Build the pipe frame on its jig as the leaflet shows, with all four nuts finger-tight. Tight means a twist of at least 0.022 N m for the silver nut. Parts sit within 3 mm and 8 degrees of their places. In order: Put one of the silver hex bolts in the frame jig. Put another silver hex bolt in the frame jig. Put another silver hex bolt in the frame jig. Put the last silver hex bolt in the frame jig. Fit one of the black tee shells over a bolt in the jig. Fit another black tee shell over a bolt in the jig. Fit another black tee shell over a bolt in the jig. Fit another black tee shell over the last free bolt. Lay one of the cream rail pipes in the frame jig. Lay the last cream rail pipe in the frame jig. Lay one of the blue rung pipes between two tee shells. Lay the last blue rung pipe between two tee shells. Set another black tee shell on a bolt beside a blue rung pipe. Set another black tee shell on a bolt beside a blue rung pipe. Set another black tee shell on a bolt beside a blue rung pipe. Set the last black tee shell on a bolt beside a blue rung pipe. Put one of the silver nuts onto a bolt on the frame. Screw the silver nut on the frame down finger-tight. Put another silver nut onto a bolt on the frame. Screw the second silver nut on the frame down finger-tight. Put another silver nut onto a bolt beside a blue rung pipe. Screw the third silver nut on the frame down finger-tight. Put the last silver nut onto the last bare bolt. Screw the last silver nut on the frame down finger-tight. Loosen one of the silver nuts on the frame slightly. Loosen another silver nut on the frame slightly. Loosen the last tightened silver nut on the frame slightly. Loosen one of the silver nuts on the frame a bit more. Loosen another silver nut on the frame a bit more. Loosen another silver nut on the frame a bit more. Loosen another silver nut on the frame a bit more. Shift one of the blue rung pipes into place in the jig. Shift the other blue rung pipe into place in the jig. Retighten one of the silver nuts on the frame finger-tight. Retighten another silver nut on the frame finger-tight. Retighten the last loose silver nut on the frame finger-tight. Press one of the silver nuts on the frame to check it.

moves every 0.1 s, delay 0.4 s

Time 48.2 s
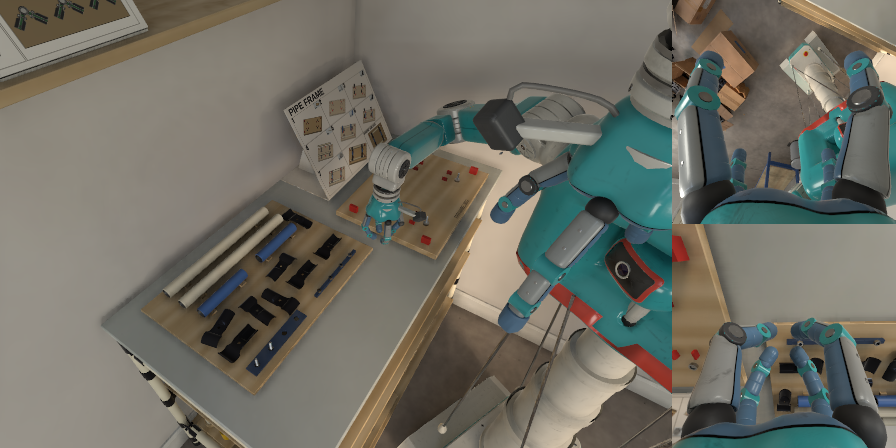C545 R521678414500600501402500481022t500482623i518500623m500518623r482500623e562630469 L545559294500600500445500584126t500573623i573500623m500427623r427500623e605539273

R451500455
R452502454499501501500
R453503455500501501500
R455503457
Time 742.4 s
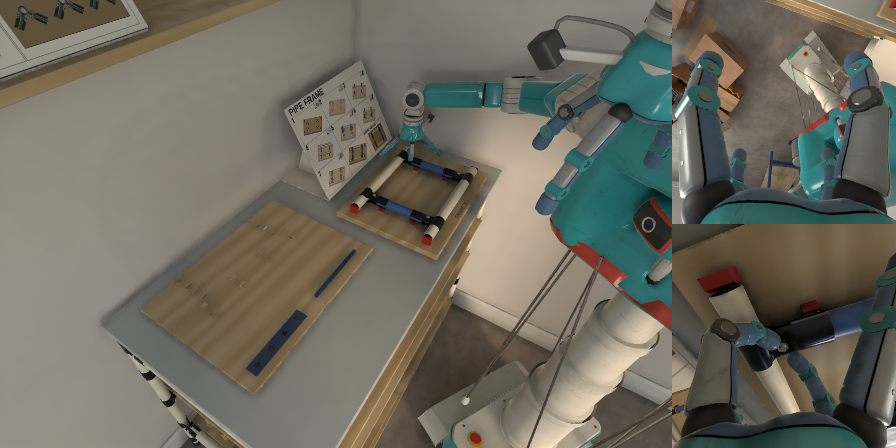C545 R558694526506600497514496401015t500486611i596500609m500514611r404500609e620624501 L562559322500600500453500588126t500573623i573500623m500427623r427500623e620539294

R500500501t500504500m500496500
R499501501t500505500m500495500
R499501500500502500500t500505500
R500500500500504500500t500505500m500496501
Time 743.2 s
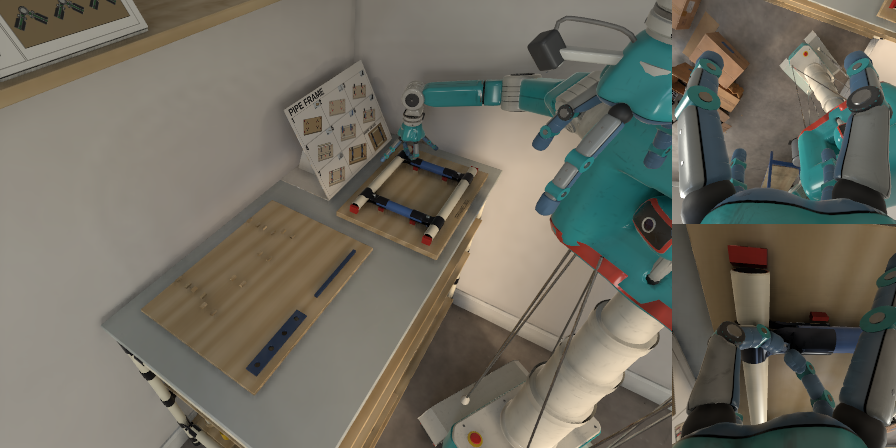C545 R558695527506600496529494404005t500491612i596500609m500509610r404500609e620624501 L562559322500600500453500588126t500573623i573500623m500427623r427500623e620539294

R501500500502542498500t500507496i498500502m500495496r502500502
R500500500502543498500i497500502m500493496r503500502
R500500500502543498500i497500502m500492495r503500502
R500500499503543499500t500508495i498500502m500491494r502500502e500512495
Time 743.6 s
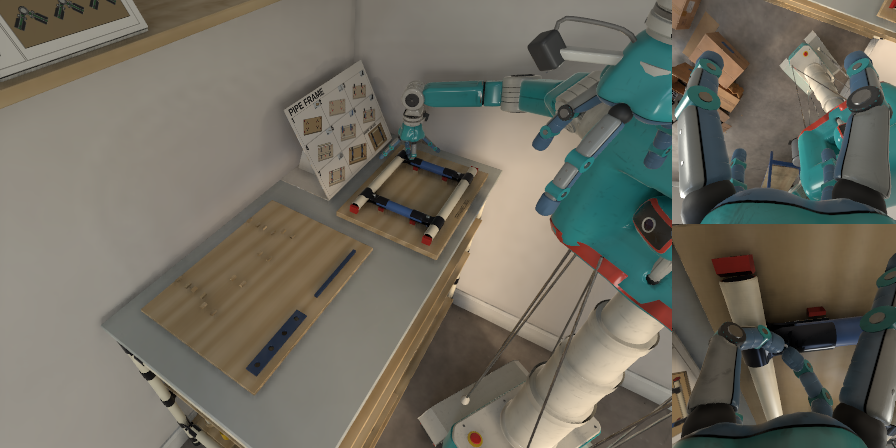C545 R558695527506600497498497400003t500491612i596500609m500508611r404500609e620626500 L562559322500600500453500588126t500573623i573500623m500427623r427500623e620539294

R500500499503543498500t500508494i495500503r505500504
R500500499502543498500t500509493i495500504m500490493
R500500499502543499500i496500503m500489492r503500502
R500500500502540499500t500510493i497500502r501500501
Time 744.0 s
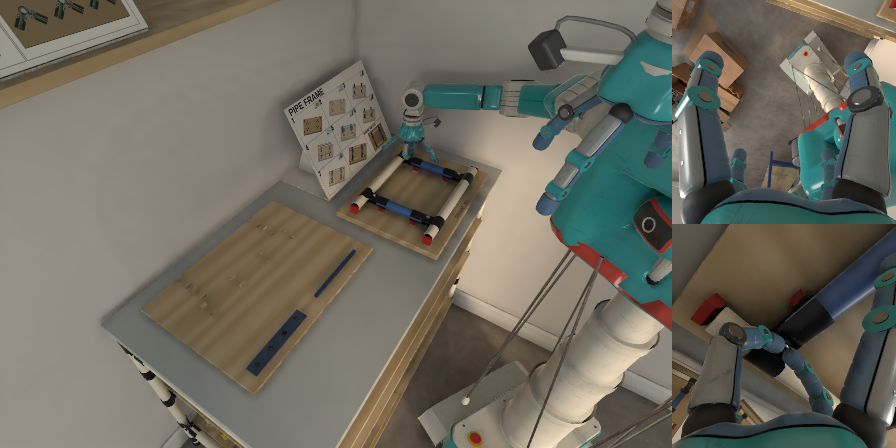C545 R558695527506600497438501422003t500491612i592500612m500508611r408500612e620629499 L562559322500600500453500588126t500573623i573500623m500427623r427500623e620539294

R500500500501525499500t500510492m500488491r502500501
hold
Rt500511491i498500501m500486490r501500500
R500500499500500500500i498500501m500486489r502500501
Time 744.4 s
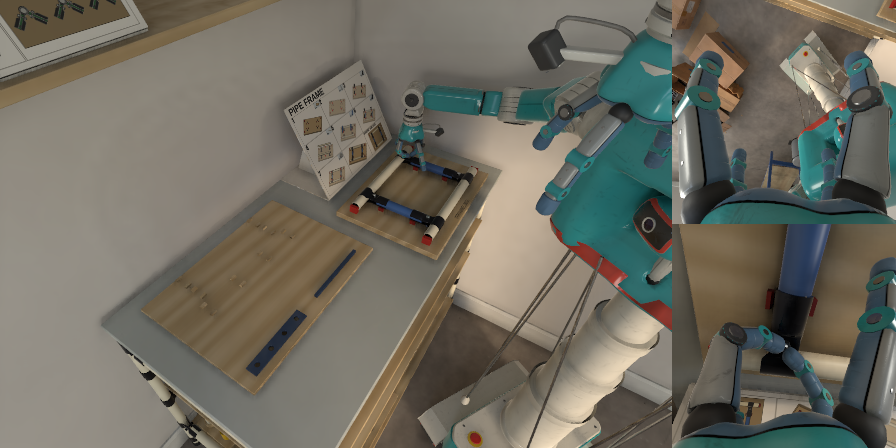C545 R558695527506600496404505474003t500492612i588500615m500508610r411500615e619633497 L562559322500600500453500588126t500573623i573500623m500427623r427500623e620539294

Rt500512490i498500502m500485488r503500502
Rt500510492i499500501m500488491
R500499499t500503498i499500500m500496498r499500500
R500498499500496500500t500499500i500500499m500501500r498500499
R500496499498476501500t500498500m500502500
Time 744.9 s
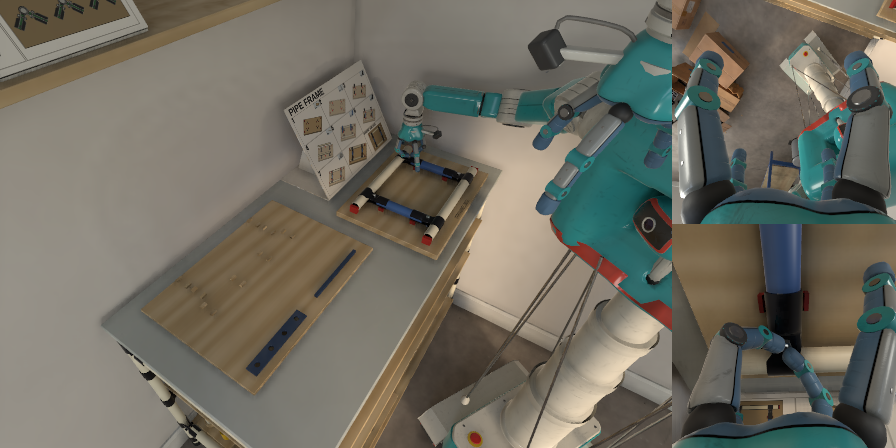C545 R558695527506600496402505482003t500492612i585500617m500508610r415500616e619634497 L562559322500600500453500588126t500573623i573500623m500427623r427500623e620539294

R500495499497455502500t500496500i502500499m500504500
R500496500497446502500t500494500i502500499m500505500r499500499
R501498501497444502500i506500496m500505500r495500496
R500498501497444502500t500498499i508500495r493500494
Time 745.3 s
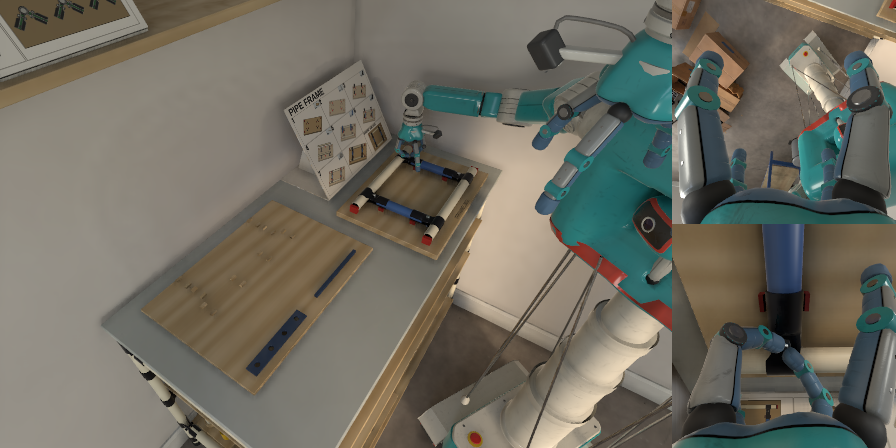C545 R558694527506600496406504467004t500491612i584500617m500508610r414500617e620633497 L562559322500600500453500588126t500573623i573500623m500427623r427500623e620539294

R500498500497445502500i508500495m500502501r492500494
R500500500496444502500i506500495
R501501500497448502500i503500497r496500497
R501500500498468502500i503500497
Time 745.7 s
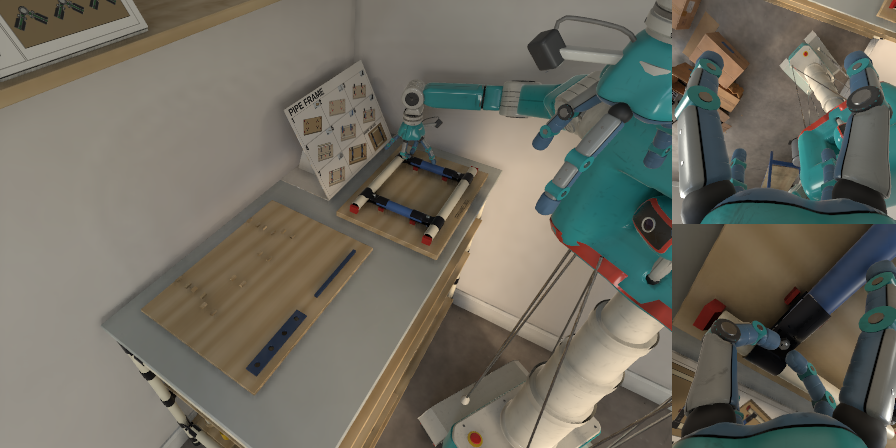C545 R558694527506600497462499408014t500485612i589500614m500513610r410500614e620627500 L562559322500600500453500588126t500573623i573500623m500427623r427500623e620539294

R500499500499489501500i502500498
Ri502500498
hold
Ri502500498m500501500
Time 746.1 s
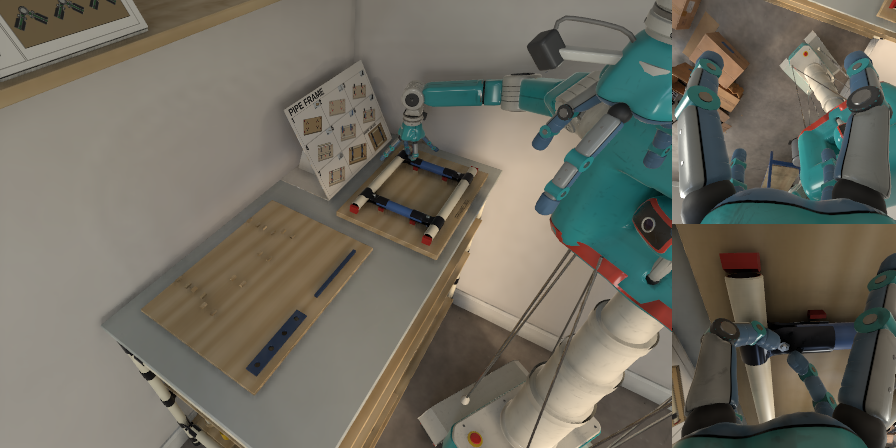C545 R558694527506600496530495405015t500486611i593500612m500514611r404500609e620624501 L562559322500600500453500588126t500573623i573500623m500427623r427500623e620539294

Ri502500498
R500499500500507500500i502500498
R500498500501521499500m500501501
R501498500502530499500
R500498500502533499500i504500497
R500499500502526499500
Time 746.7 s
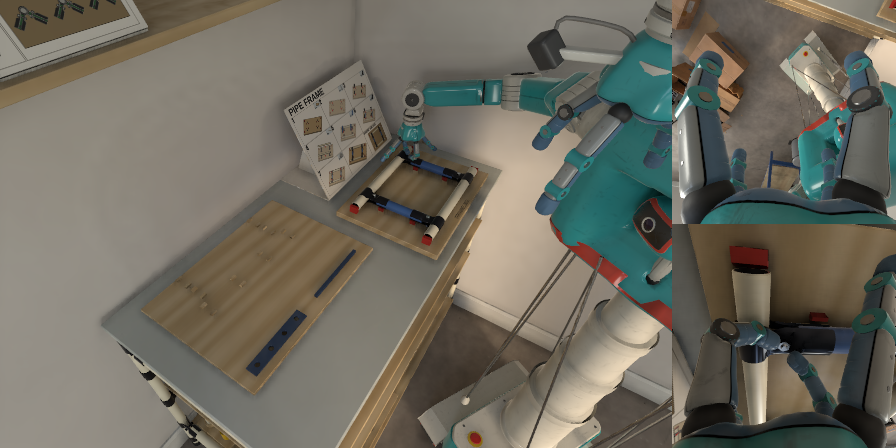C545 R558694527506600496530494405015t500486611i591500613m500514611r404500609e620624501 L562559322500600500453500588126t500573623i573500623m500427623r427500623e620539294

R500499500501512499500
Ri503500497
R501498501500500500500i503500497
Ri503500497
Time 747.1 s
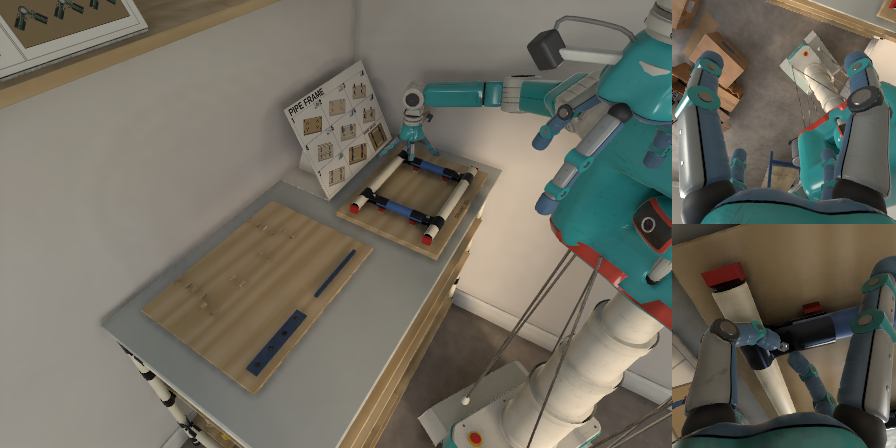C545 R558694527506600496487497401016t500486611i591500613m500515611r404500609e620626500 L562559322500600500453500588126t500573623i573500623m500427623r427500623e620539294

R501499500t500505500m500494500
R500500500
R500501500t500505500
R500500500500501500500t500505500m500494499
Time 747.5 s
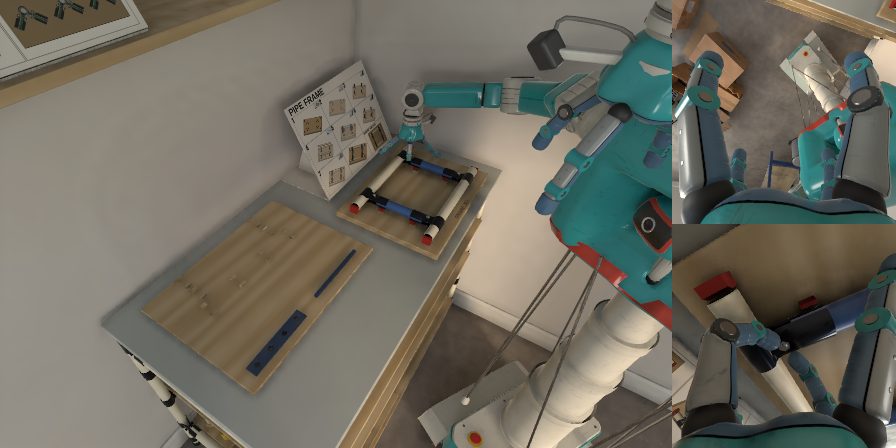C545 R558694527506600496481498402016t500486611i593500612m500515612r404500609e620626500 L562559322500600500453500588126t500573623i573500623m500427623r427500623e620539294

R501499500500502500500t500503500m500499499
R501499500500503500500t500503497i502500498m500493495r501500501
R501500500500510500500i501500499r502500502
R500500500501524499500r503500502e500508496
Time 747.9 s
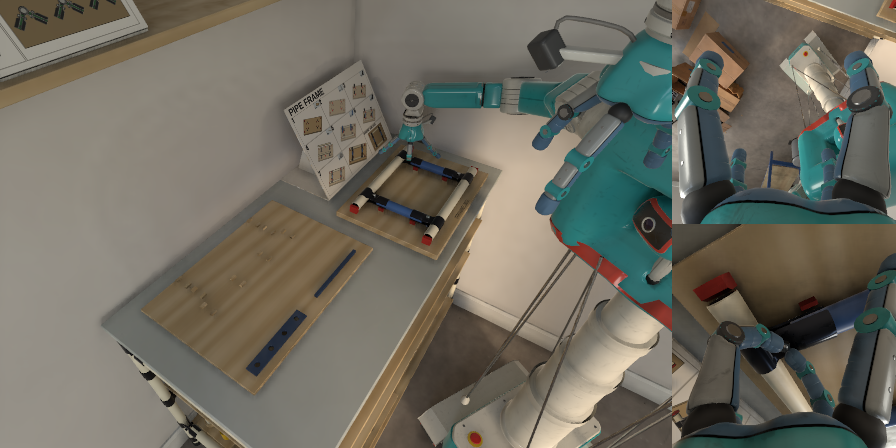C545 R558695527506600496481497402006t500491611i593500611m500510612r404500609e620626500 L562559322500600500453500588126t500573623i573500623m500427623r427500623e620539294

R500499500502533498500i501500499r503500502
R500499500502535498500t500504497i500500499m500493495r502500502
R500499500502527499500t500505496m500492494r505500504
R500499500501512500500t500506496i500500499m500491494
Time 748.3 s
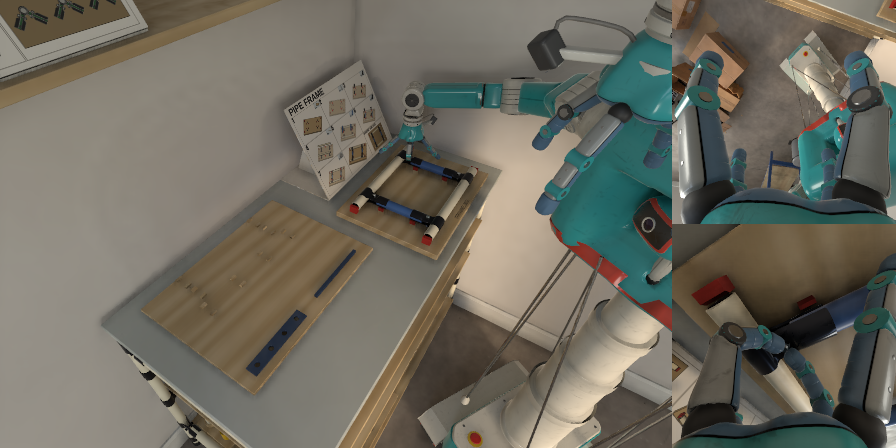C545 R558695527506600496469498405005t500491611i592500612m500510611r405500610e620628499 L562559322500600500453500588126t500573623i573500623m500427623r427500623e620539294

hold
Rt500507495i501500499m500489493
R501499500500500500500t500508494m500488492r503500502
Rt500504497i502500499m500494496r501500501
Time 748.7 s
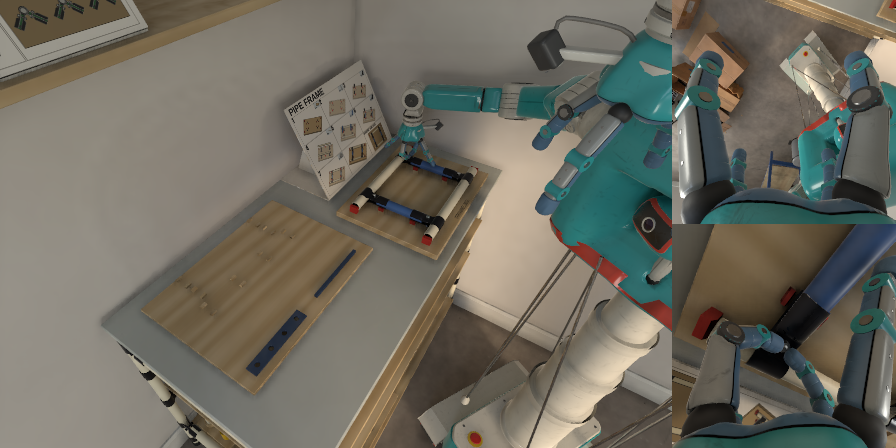C545 R558695527506600496433501426006t500490611i589500614m500510611r408500612e620630499 L562559322500600500453500588126t500573623i573500623m500427623r427500623e620539294

Rt500500499i501500499m500499500r499500499
R501498500t500498500m500502500
Rt500497500m500503500r499500499
Rt500496500m500505500
R500497500i504500497r497500498
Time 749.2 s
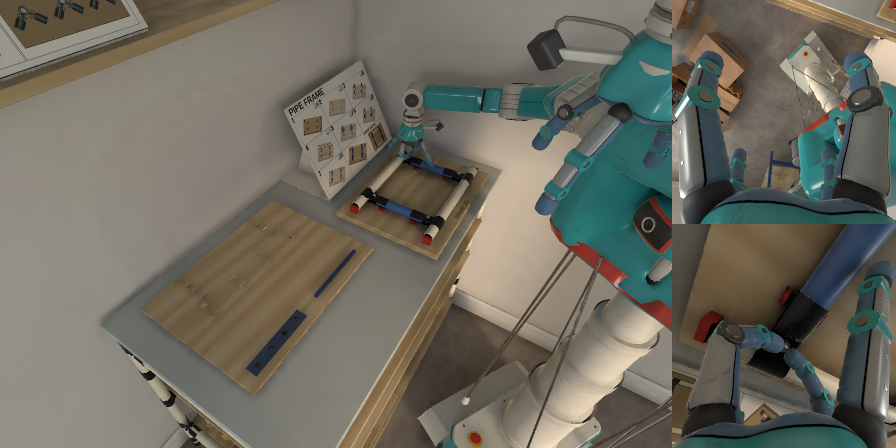C545 R558695527506600496431501427006t500490611i587500616m500510611r412500616e620630498 L562559322500600500453500588126t500573623i573500623m500427623r427500623e620539294

Ri506500496m500502500r495500496
Ri507500495r494500495
Ri505500496r495500496
R500499501499489500500i503500497
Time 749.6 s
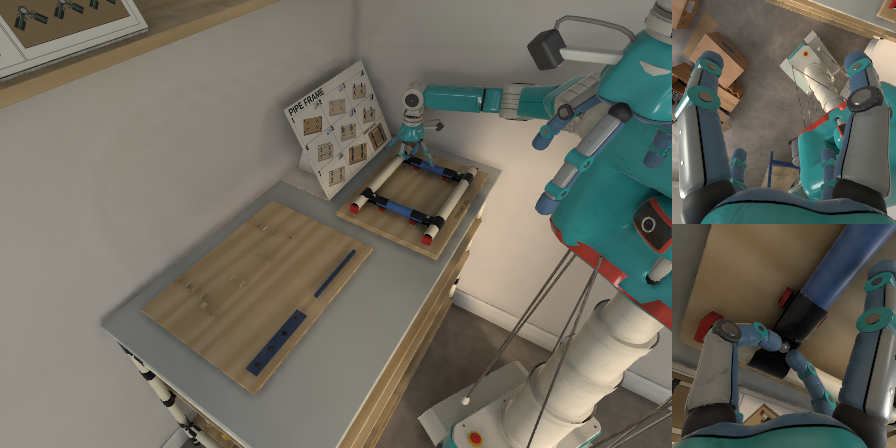C545 R558695526506600496431501428014t500486611i588500615m500514611r411500614e620630499 L562559322500600500453500588126t500573623i573500623m500427623r427500623e620539294

R500499500498470501500i502500498
R500498500498468502500r499500499
R500498500499483501500i503500497
hold
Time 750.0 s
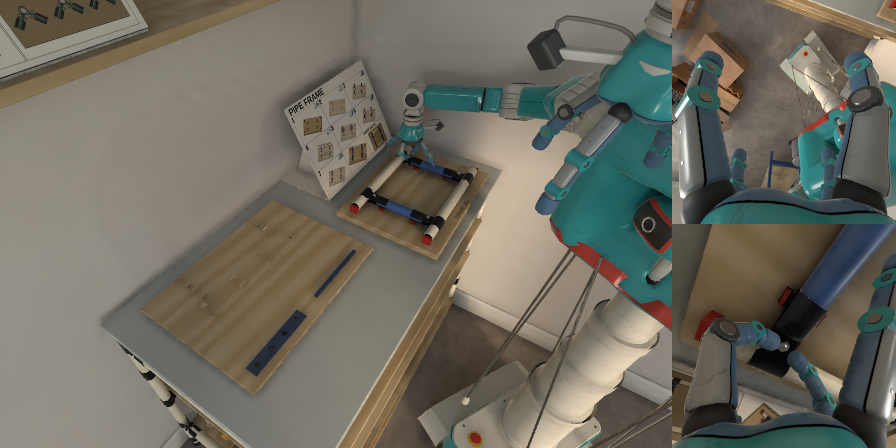C545 R558694527506600496436501423015t500486611i594500610m500514612r404500609e620629499 L562559322500600500453500588126t500573623i573500623m500427623r427500623e620539294

Ri503500497
Ri502500498
Rt500505500i503500497m500495499r499500499
R500500500
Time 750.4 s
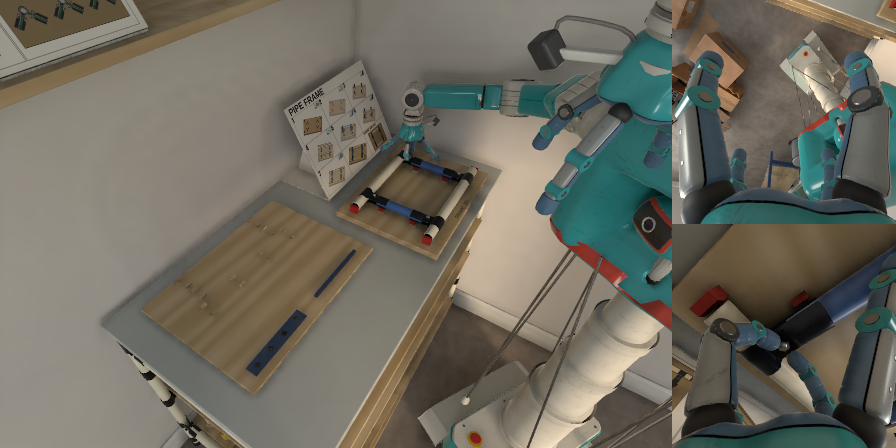C545 R558694526506600496461499408015t500486611i593500611m500514612r405500610e620628500 L562559322500600500453500588126t500573623i573500623m500427623r427500623e620539294

Rt500505500m500495500
R500500500500501500500t500505500i503500497m500495500
R500499500500502500500t500499500m500495500
R500499500500502500500t500502499m500497498
R500500500501510500500t500504496i502500498m500494495r500500499
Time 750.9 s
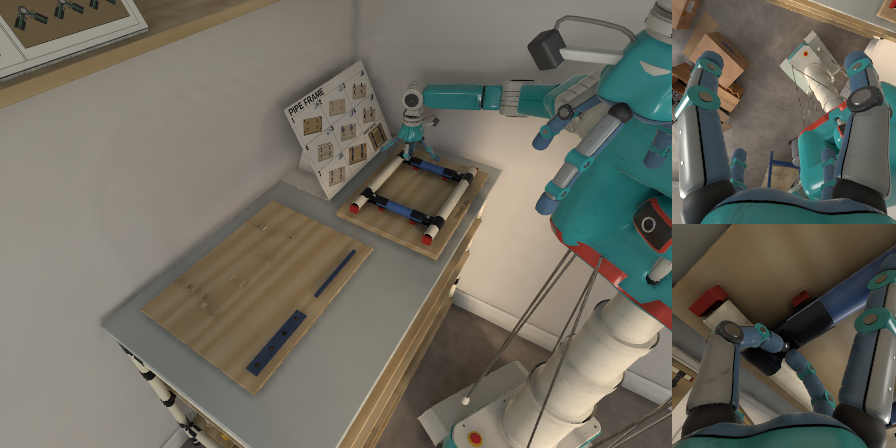C545 R558695526506600496461499408006t500490611i593500611m500510611r405500610e620628499 L562559322500600500453500588126t500573623i573500623m500427623r427500623e620539294

R500500501502524499500i501500499m500495496r501500501
R500499500502533499500m500494496r501500501
R500499500502535499500i501500500m500493495r501500501
R500499500501527499500t500506496m500492494r501500501
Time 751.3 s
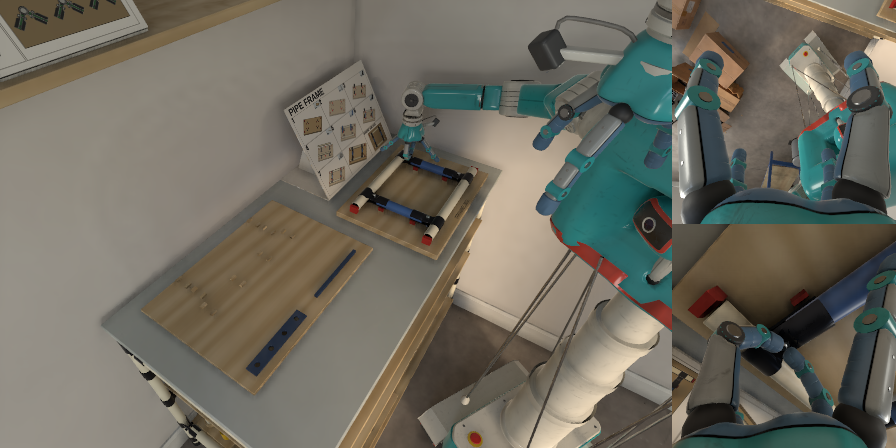C545 R558695526506600497454500411005t500490611i592500612m500509611r406500610e620628499 L562559322500600500453500588126t500573623i573500623m500427623r427500623e620539294

R500499500500513499500t500507495i499500500r502500501
Ri498500502m500491493r502500501
Rt500508494i495500503m500490492r502500501
Ri494500504m500489492r505500503
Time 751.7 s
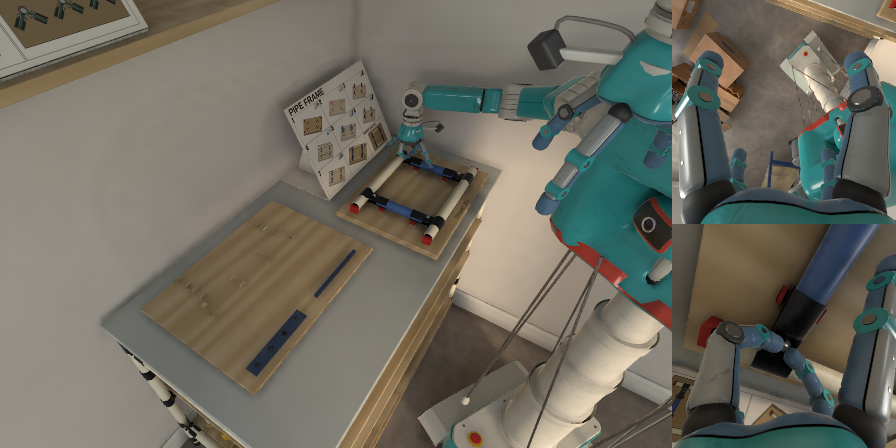C545 R558695527506600496419503441006t500490611i591500613m500509611r408500612e619631498 L562559322500600500453500588126t500573623i573500623m500427623r427500623e620539294

Rt500504497i498500501m500494496r502500502
R500498500t500500501i504500498m500499500r499500499
Rt500498500m500502500
Rt500497500m500503500
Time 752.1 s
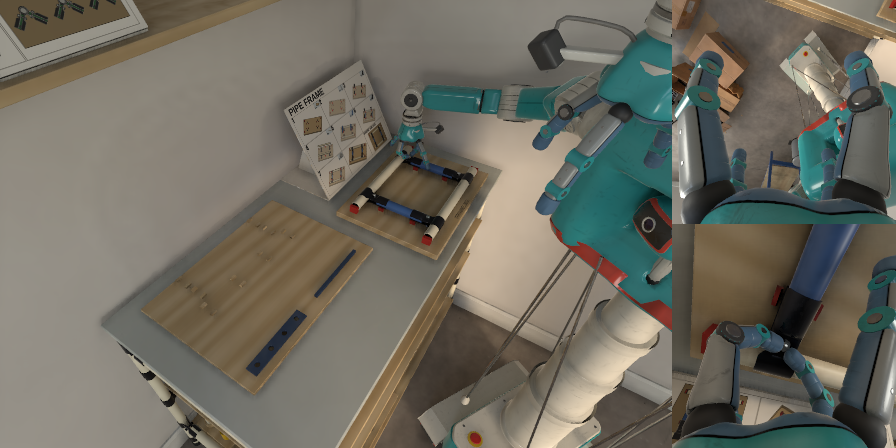C545 R558695527506600496418503443006t500490611i586500616m500509611r412500615e619631498 L562559322500600500453500588126t500573623i573500623m500427623r427500623e620539294

R501498500t500496500m500505500
Ri502500498r496500498
R501498500t500499500i504500497r496500497
R500498500t500500499i504500496r495500497
Ri504500497
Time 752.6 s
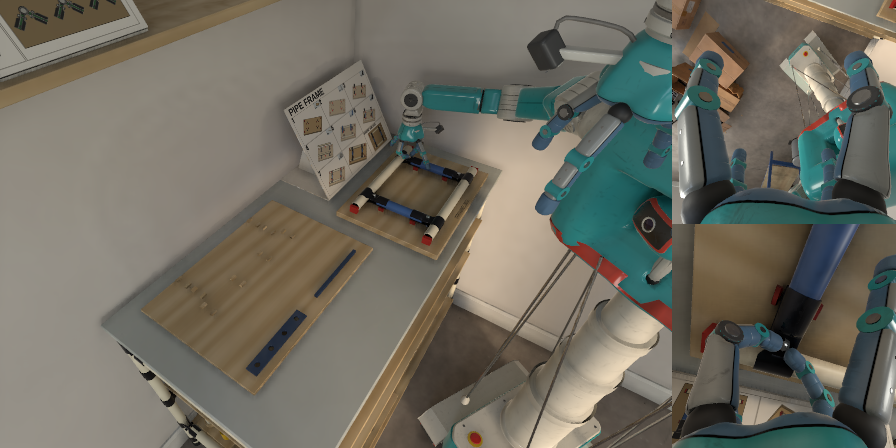C545 R558695527506600496418503443010t500487612i591500613m500511611r410500613e619631498 L562559322500600500453500588126t500573623i573500623m500427623r427500623e620539294

R500492500501500501500r497500498
R501481499502500503500
R508474495502493505500
R520474487502480505500
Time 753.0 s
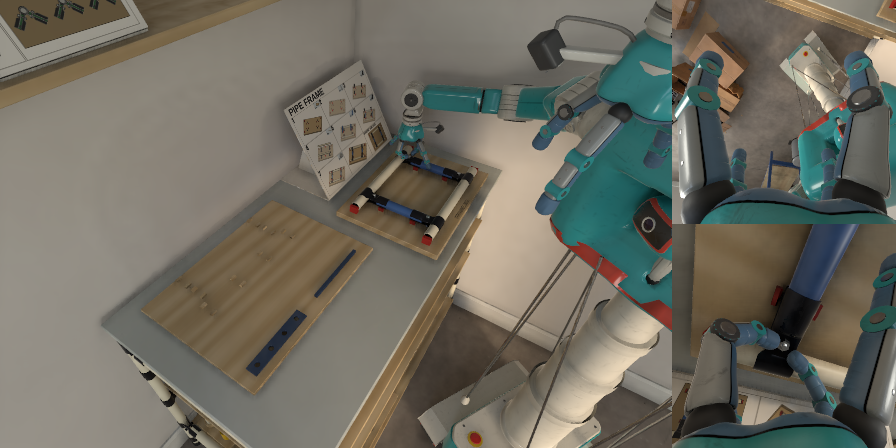C545 R558694527506600496418503443015t500486611i594500611m500514611r406500610e619631498 L562559322500600500453500588126t500573623i573500623m500427623r427500623e620539294

R532479479503468504500
R541488474502460503500e552494491
R545495471502455501500e552511478
R546499470502453501500r499500499e549520469
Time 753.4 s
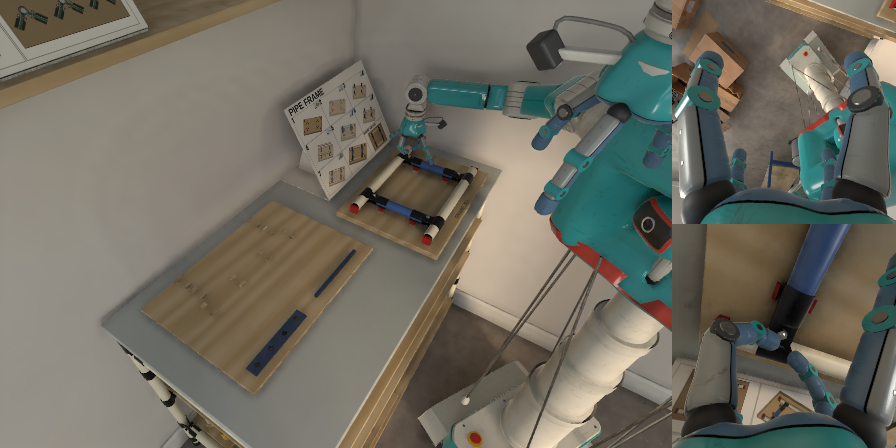C545 R560687525501600499423500437015t500486611i596500609m500514611r404500609e629627499 L562559322500600500453500588126t500573623i573500623m500427623r427500623e620539294

R544504472502454501500e545521464
R541510474503457500500e540520461
R531515480503468500500e527521463
R516519489501483500500e512519474
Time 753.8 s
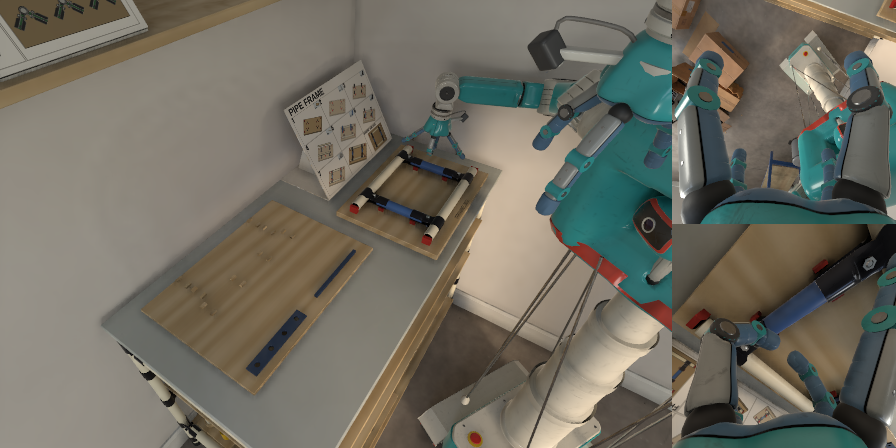C545 R578682514497600503474502403015t500486611i596500609m500514611r405500609e652629491 L562559322500600500453500588126t500573623i573500623m500427623r427500623e620539294

R505516496500493500500e503511488
R501507499
hold
hold
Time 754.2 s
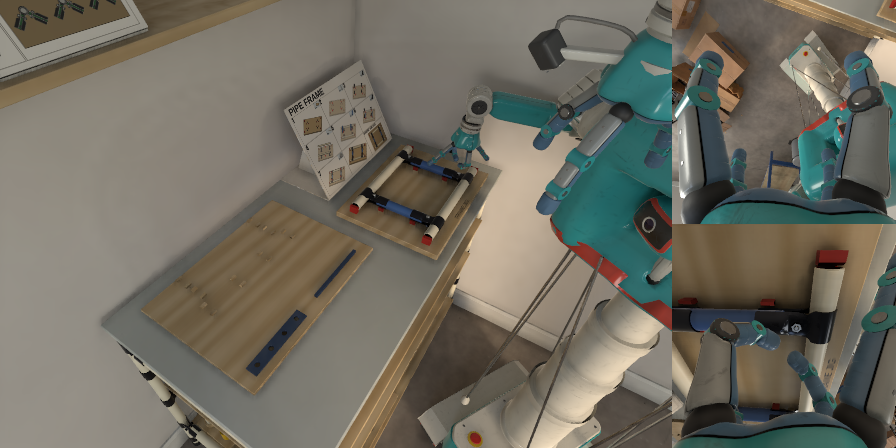C545 R594688504494600504529506404015t500486611i596500609m500514611r405500610e665638476 L562559322500600500453500588126t500573623i573500623m500427623r427500623e620539294

hold
R500504501
R501509501
R501506501
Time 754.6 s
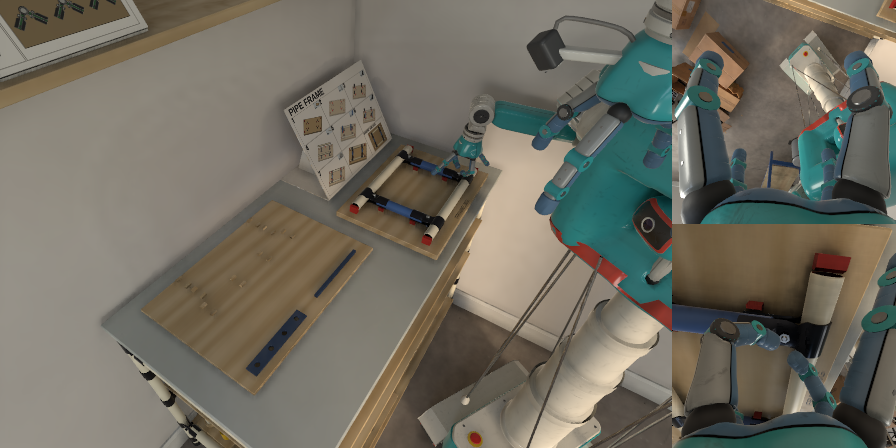C545 R594691503494600504532506405015t500486611i596500609m500514611r405500610e665639476 L562559322500600500453500588126t500573623i573500623m500427623r427500623e620539295

hold
R500499500
hold
hold
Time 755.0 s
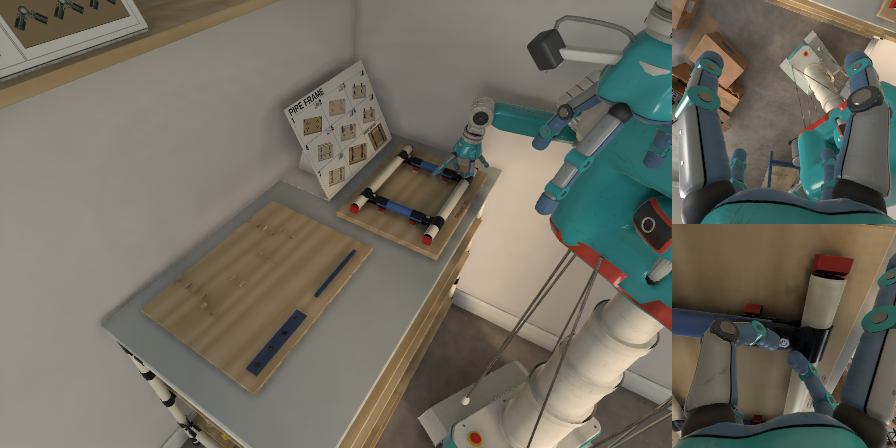C545 R595694504494600504532505405015t500486611i596500609m500514611r405500610e665640475 L562559322500600500453500588126t500573623i573500623m500427623r427500623e620539294

hold
R500500500t500505500m500495499
R500501500
R500500500500502500500m500495500
R500500501500504500500t500504500m500495500
R500500500500504500500t500499501
R500500500499507500500t500502498m500495496r499500499
